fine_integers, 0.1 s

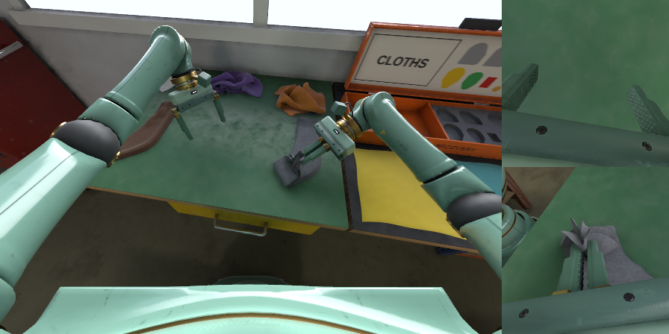R 466 -147 862, -33 78 -53, 92 39 0, 7. L 578 138 876, -33 -26 -91, -64 77 1, 109. Base. Head 0 57. Camera 169 0 1281, 54 0 -84, 0 -100 0
46609,-14702,86225,-12177,-18430,-6745,700,57788,13769,87638,9310,-25592,1940,10887,0,0,0,9,9990

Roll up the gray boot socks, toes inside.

46616,-14757,86170,-12180,-18430,-6745,1700,57790,13773,87637,9309,-25592,1941,10887,-1,-7,0,37,9974
